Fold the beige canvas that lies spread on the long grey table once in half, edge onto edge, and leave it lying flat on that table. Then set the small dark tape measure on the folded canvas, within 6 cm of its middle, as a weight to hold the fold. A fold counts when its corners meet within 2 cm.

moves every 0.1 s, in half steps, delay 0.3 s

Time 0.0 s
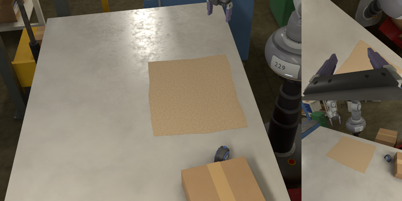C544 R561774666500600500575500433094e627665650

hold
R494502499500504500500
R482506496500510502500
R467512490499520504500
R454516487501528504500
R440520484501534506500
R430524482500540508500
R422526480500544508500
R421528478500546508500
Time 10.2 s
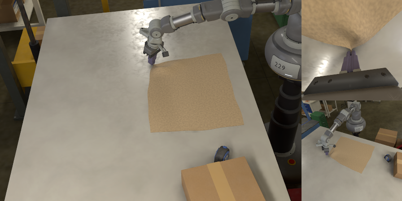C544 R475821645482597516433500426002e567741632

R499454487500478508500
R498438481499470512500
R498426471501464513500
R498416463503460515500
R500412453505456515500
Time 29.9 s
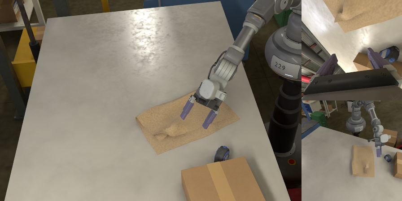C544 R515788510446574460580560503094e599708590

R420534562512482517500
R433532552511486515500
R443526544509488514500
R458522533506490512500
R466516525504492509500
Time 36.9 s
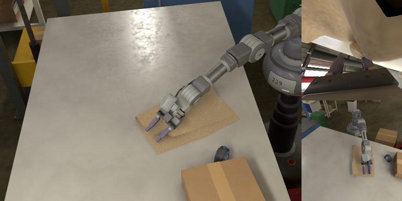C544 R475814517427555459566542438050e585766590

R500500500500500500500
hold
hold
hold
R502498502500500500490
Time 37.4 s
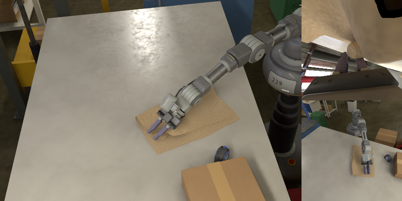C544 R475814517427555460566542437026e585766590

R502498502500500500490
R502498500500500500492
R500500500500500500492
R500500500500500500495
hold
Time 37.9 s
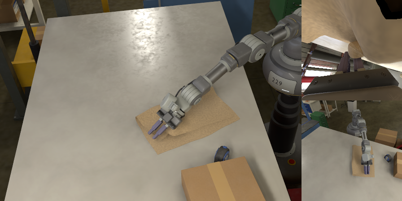C544 R475814517427555460566542438007e585766590

hold
hold
hold
hold
hold
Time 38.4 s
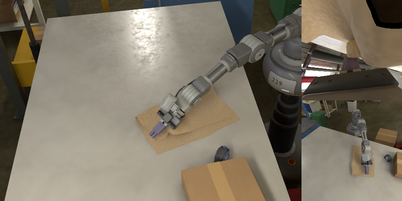C544 R475814517427555460566542438002e585766590

hold
R504486491506492508500
R510474482513484513500
R515462471520478521500
R518458467523476524500
R517464463525474526500
R517472461525474526500
R518478457524474528500
R519486453524474530500
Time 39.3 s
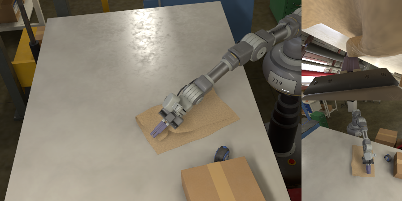C544 R477809514426552457567553449002e586763589

R519494451523476532500
R519500453522476532500
R519508453522476532500
R519510453522478530500
R516512458519482527500
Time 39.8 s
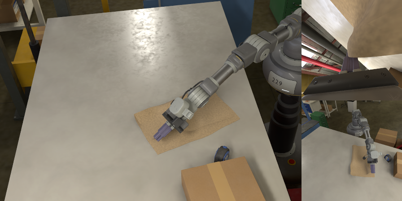C544 R480805505424545452561574472002e589764586

R514510466515484522500
R509506479
R504502491
hold
hold
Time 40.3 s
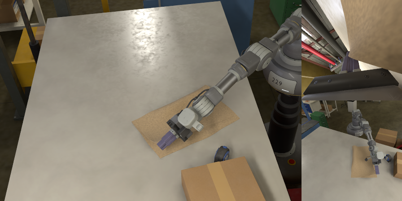C544 R484807496424537447548587491002e591772583

hold
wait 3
R504508499505496505500
R507518495508494508500
R510526492511490513500
R510528492511490513500
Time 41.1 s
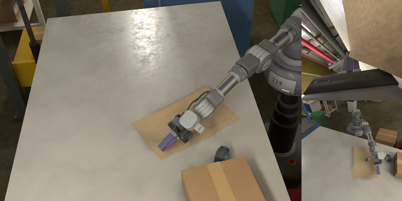C544 R484808495424536446546589494002e591775583

R510526492511490513500
R508524494510492510500
R505516495
hold
hold
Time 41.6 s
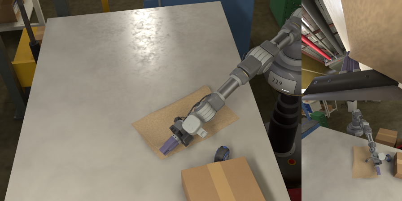C544 R486812493424534444540592502002e592776581

hold
hold
R500500502500500500518
hold
hold
R502498500
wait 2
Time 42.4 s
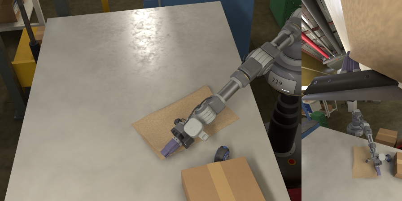C544 R486815493425533443537593506002e593778581

R502498498
R512496492
R524490485
R536474486505498495500
R545458494512498491500
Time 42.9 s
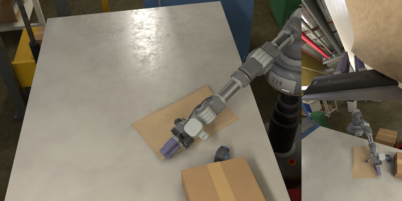C544 R487815493425533443537593506020e593777581

R547448502518498486500
R548446507518496484500
R542452505516496483500
R531460507513494487500
R522474503510496490500
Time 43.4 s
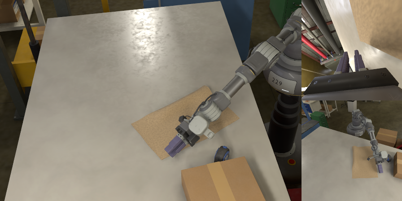C544 R493809491426539444540591511020e597765578

R512486503
hold
hold
hold
hold
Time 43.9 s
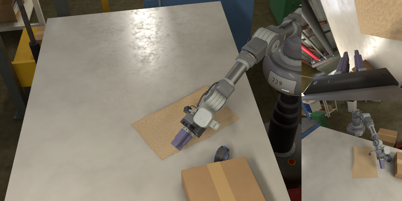C544 R499802492431549446546586519020e596752582

hold
R500498502
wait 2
R506498508499504496503
R515496516498510489508
R526492529498518483500
R535490537497524479516
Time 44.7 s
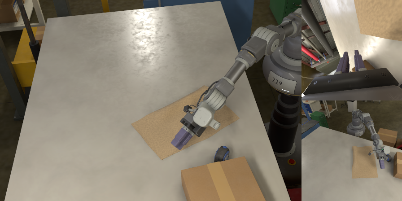C544 R499802492432550447547586520020e596752583

R541488546498530475500
R548488552496532470511
R551486557497536469500
R555486558497536467507
R555488558497538467500
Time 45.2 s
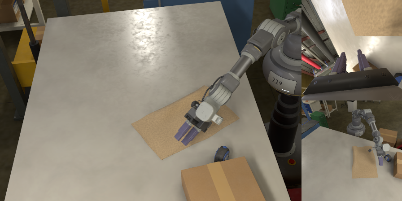C544 R505801498432558455560579510043e601743582

R557490556498538465507
R557492556498538465500
R557494556498536465507
R557498556498536465500
R559500557495536466506
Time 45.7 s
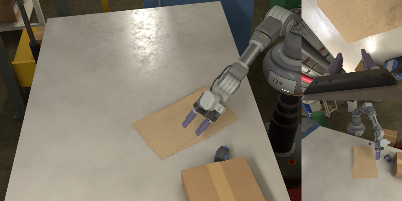C544 R514798509436570468575565493057e608730585

R560504559495538466500
R564508562497538467505
R568512563498538465500
R569516565498536465506
R571520565496536464500
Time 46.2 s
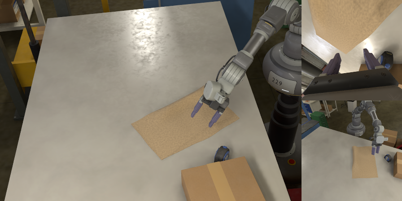C544 R526798520448583481584546470070e611721589

R571524565496536464505
R572528564498536465500
R570528561497536467504
R565528558497534469500
R560524553498530471500
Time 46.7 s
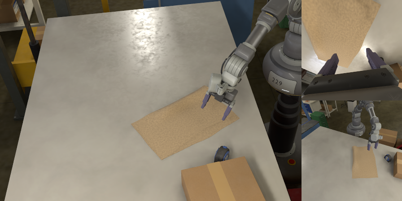C544 R541802534467594490581522446086e614713595

R551520545498526475500
R543518536499522479504
R534514530498516483500
R528510523499512485500
R517506514
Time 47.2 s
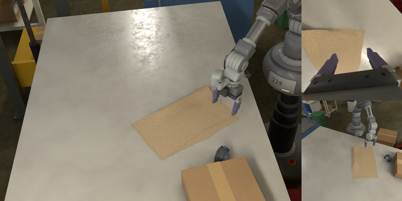C544 R553807545485599493570506428094e615709601

hold
R503502503500502498500
hold
hold
hold
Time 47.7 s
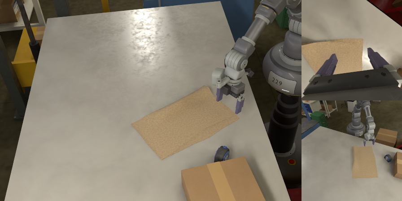C544 R558809549492599493565500424094e615707603

R507516495503508495460
R516532493508518492460
R521548488509524486460
R521552488509524488460
R516548493507518489460
R509540498505510495460
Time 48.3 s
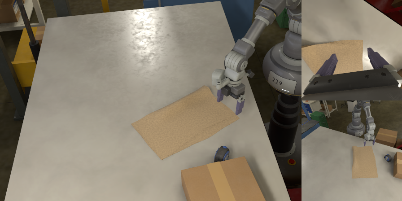C544 R559811548494600495561500421091e615709601

R504524499502504498470
R502512500
hold
hold
hold
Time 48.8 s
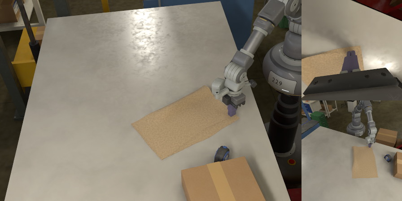C544 R562820547500600500552500414000e612714596

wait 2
R500500500
hold
R500502500
R500504500
R500504500
R500504500
R500504500
R500504500
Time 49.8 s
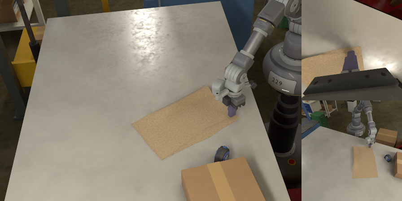C544 R562821547500600500552500414000e612715596

R500504500
R500504500
R500504502
R500504502
R500506502
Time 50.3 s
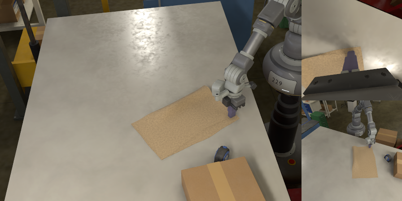C544 R562822547500600500552500414000e612715595

R500500500
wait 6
R502498500
R507498497500498500500
R513498495
R518500492500496500500
R521500490500496500500
R519500488500496500500
R519500488500496500500
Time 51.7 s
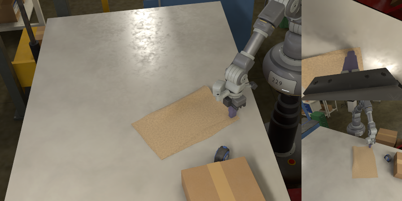C544 R563822546500600500552500415000e612715595

R519500488500496500500
R519500490500496500500
R514498493
hold
hold
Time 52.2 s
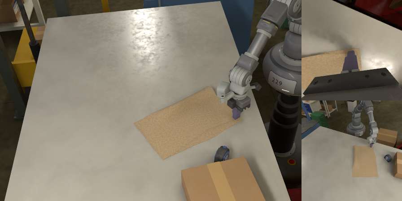C544 R566822544500600500555500416000e614714594

R502500500
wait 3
R500482502
R495466503
R475452513
R449452525
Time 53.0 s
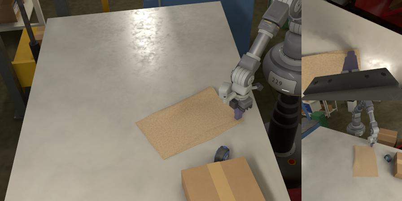C544 R568822543500600500556500417000e615714594

R417458539500502498500
R394464550
R383470555498504500500
R378476558
R377480562
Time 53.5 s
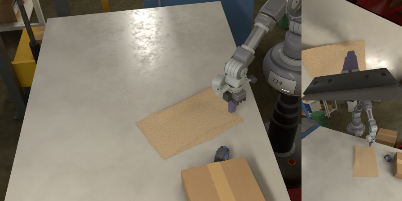C544 R559813547500600500555500417000e613712597

R379486563500502500500
R383496564
R390504561
R405516556
R423526548
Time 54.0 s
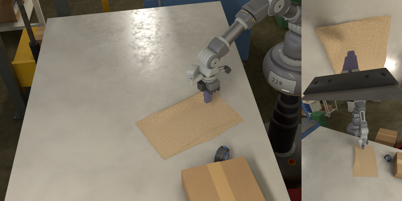C544 R535809559501600500554499416000e601718603

R456538533
R483546519
R508546508
R521544505
R531532509
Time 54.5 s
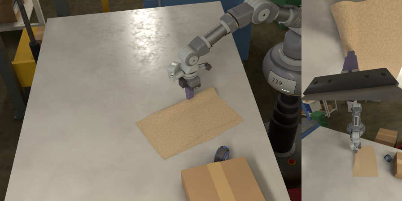C544 R518813569501600500554499416000e590729606

R538520515
R541510520
R542502524
R543500526
R543498526
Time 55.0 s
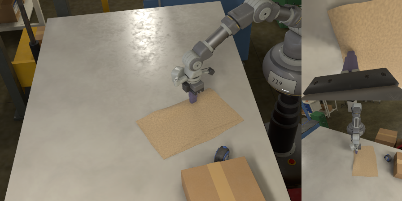C544 R523821571500600500553500416000e590727607

R545498527
R544500524
R543500526
R543500526
R543500526
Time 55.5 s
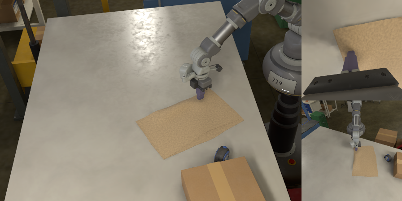C544 R531821576500600500554500416000e596719609

R543498526
R543498526
R543498526
R540492523
R534484520
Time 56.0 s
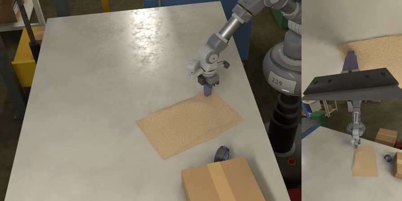C544 R539821581500600500554500416000e600713612

R525470516
R518460510
R513448497
R515444481500500500525
R520452447498496502500
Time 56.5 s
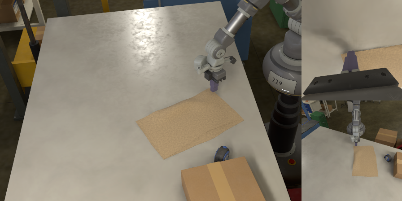C544 R547818586500600500554500416000e606707615

R527466418497492503540
R535482391495488505540
R537494381494488507540
R537500383494488507540
R535502393494488507540
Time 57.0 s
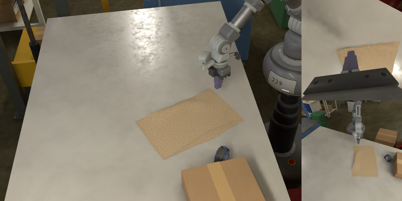C544 R550809580499600499555499417000e611703615

R530502406494490507527
R526500420494490507515
R521500437
R515500450497494503500
R509500469
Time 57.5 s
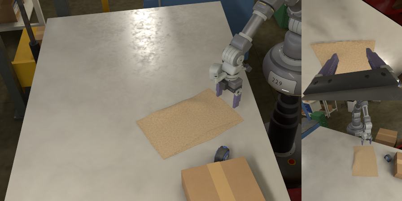C544 R558809555494600495562499422094e615705607

hold
hold
hold
hold
R481498504500502502488
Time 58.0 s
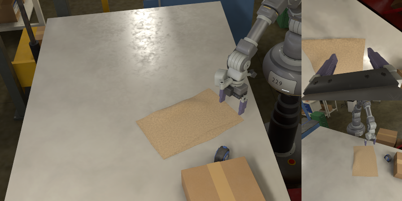C544 R561809547493599493565500424094e616707603

R457496509497506503468
R427494514497510505500
R406494517494512507460
R386492521494514509460
R374492522493516511460
R365492525493516511464
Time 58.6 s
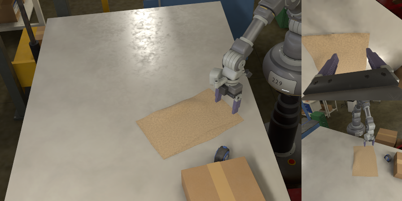C544 R553809548491599492562500422075e614708603

R361492524493516511475
R359496525493514511500
R359500525493510511500
R366504523493506511500
R372508520493502511500
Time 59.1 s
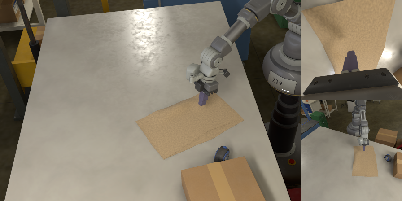C544 R527807553483598490553500415000e603716603

R387516517493500511500
R406526516
R442538511
R476546507500500502500
R505550503500500498500
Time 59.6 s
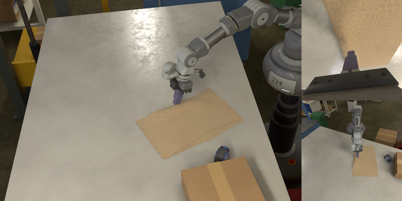C544 R501809557477596487551500414000e588732604

R523548505503500495500
R537538510506500491500
R548526515507500489500
R557512519507500487500
R563506522507500485500
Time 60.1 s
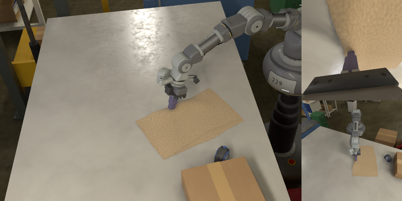C544 R498818559478597487551500414000e583741605

R563502522509500486500
R563502522510500484500
R563500521509500486500
R563500519507500485500
R564500515507500489500
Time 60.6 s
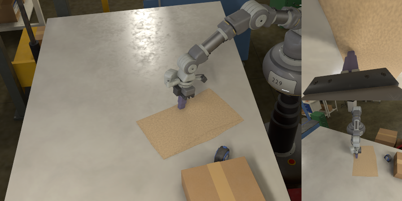C544 R509821563487599492551500414000e587734605

R565500513
R563500510503500495500
R563498510
R562498508503500497500
R563500504503500497500
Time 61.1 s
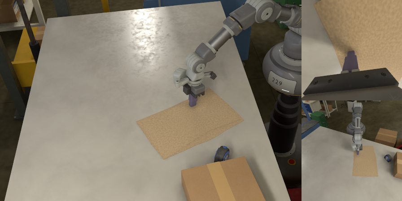C544 R522821566494600496551500414000e592727605

R563500502
R563498502501500496500
R564498500
R563498496
R561500493
